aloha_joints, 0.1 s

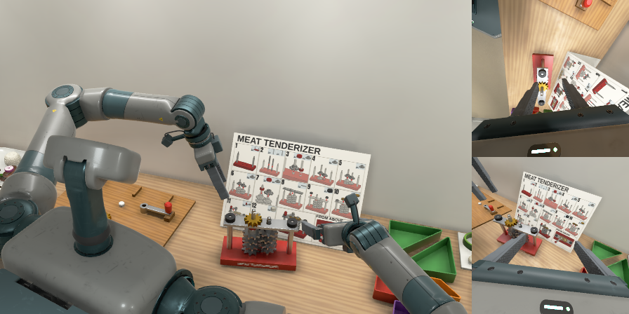R joints 95 77 -98 128 -110 32 -157, 608 -273 228, 65 53 -54, 63 -78 0, 128. L joints 99 32 -85 112 -90 78 28, 590 42 236, 21 -28 -94, 80 60 0, 62. Torso joints 727. Base. Camera -460 -565 1169, 73 39 -57, 49 -87 2
[1.720, 0.563, -1.489, 1.958, -1.564, 1.355, 0.487, 0.48, 1.663, 1.341, -1.710, 2.234, -1.926, 0.558, -2.738, 1.00, 0.727, 0.000, 0.000, 0.000]

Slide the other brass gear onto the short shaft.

[1.701, 0.707, -1.485, 2.035, -1.537, 1.357, 0.391, 0.48, 1.661, 1.342, -1.712, 2.232, -1.926, 0.554, -2.739, 1.00, 0.727, 0.000, 0.000, 0.000]
